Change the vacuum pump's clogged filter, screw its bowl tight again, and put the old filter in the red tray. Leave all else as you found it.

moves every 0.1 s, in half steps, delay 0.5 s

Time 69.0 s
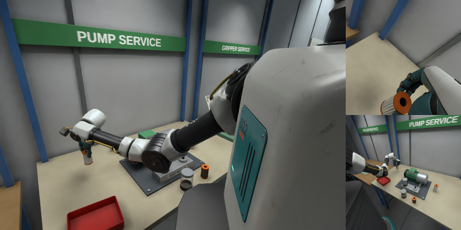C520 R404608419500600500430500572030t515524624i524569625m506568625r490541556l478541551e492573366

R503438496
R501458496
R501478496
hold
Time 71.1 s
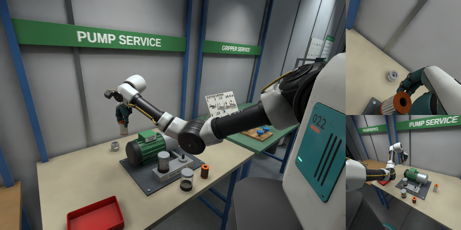C520 R452581439500600500438500578029t515524624i525568625m506568625r490543556l478542551e529566380

B482493492
hold
hold
hold
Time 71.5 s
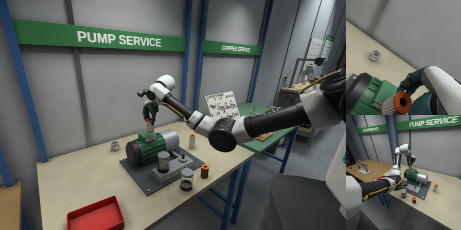C520 R480581447500600500442500582029t515524624i525568625m506568625r490543556l478542551e553565384

hold
hold
hold
hold
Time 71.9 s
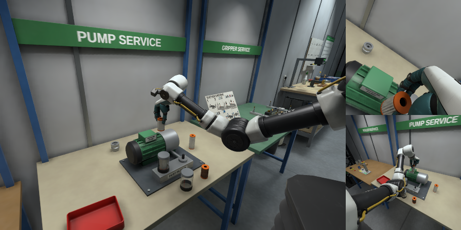C520 R487581449500600500444500583029t515524624i525568625m506568625r490543556l478542551e559565385

hold
hold
hold
R501496496
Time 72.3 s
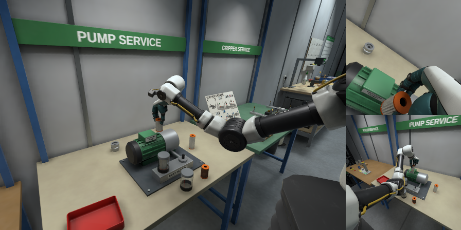C520 R487581449501600500444500583029t515524624i525568625m506568625r490543556l478542551e559566385

hold
R518504494
R535516491500498500500
R558532486
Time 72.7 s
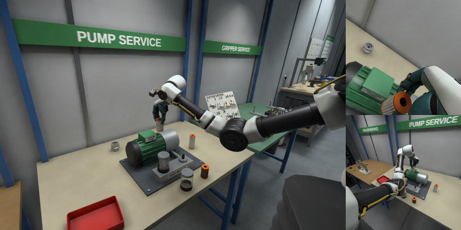C520 R486581449501600500444500583029t515524624i525568625m506568625r490543556l478542551e559565385

R577544482500496500500
R591554476500496500500
R598560474500496500500
R591562474500496502500
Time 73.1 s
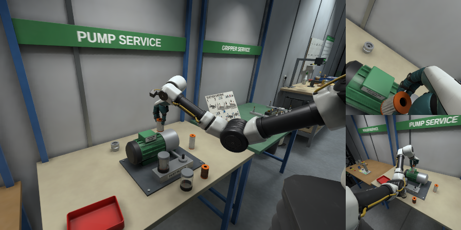C520 R489583448501600500443500582029t515524624i525568625m506568625r490543556l478542551e562568386

R580564478500494500500
R554560485
R531558490498496500500
R511540494
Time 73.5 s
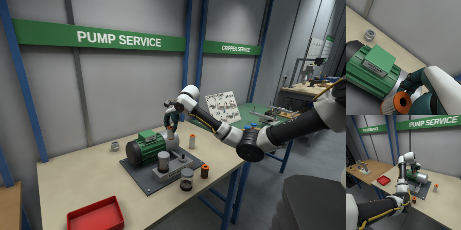C520 R504592445500600500442500581029t515524624i525568625m506568625r490543556l478542551e577577387

hold
hold
hold
R500498498
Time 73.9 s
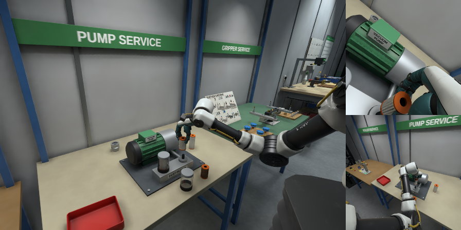C520 R518605442500600501439499579029t515524624i525568625m506568625r490543556l478542551e600584389

R500502498
R500506498
R501510496
R501510496
R500510498
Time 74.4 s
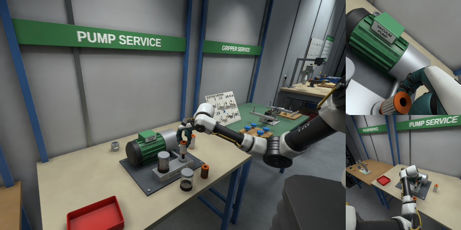C520 R519609442500600500438500579029t515524624i525568625m506568625r490543556l478542551e603584389

R500508498
R500510498
R500508498
R500508498
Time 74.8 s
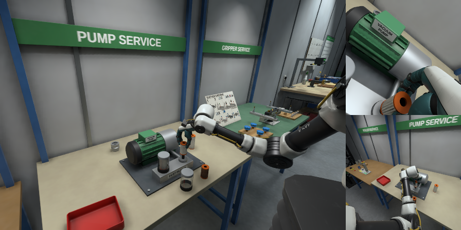C520 R519610442500600500438500579029t515524624i525568625m506568625r490543556l478542551e603585388

R500508498
R500510498
R500510498
R500510498
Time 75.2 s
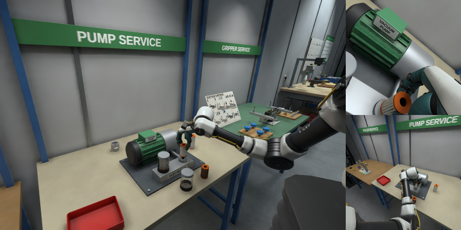C520 R519613441500600500438500579029t515524624i525568625m506568625r490543556l478542551e603585387

R501508496
R501506496
hold
R498500498
